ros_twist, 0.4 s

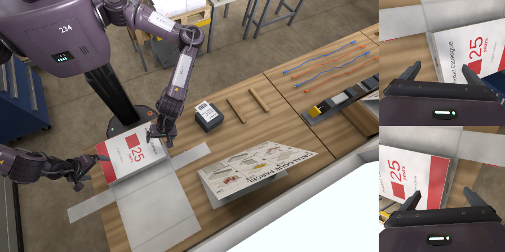R 486 -141 101, -4 30 -95, 26 -92 -30, 109. L 485 165 101, -4 -28 -96, -26 -92 28, 105. Base. Camera 803 160 908, -36 19 -91, 45 89 1

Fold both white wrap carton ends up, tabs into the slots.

right_twist: {linear: {x: 0.050, y: -0.084, z: -0.006}, angular: {x: -0.11, y: -0.11, z: 0.55}}
right_gripper: {position: 0.101}
left_twist: {linear: {x: 0.052, y: 0.084, z: -0.004}, angular: {x: 0.08, y: -0.09, z: -0.57}}
left_gripper: {position: 0.101}
cmd_vel: {linear: {x: 0.000, y: 0.000}, angular: {z: 0.000}}
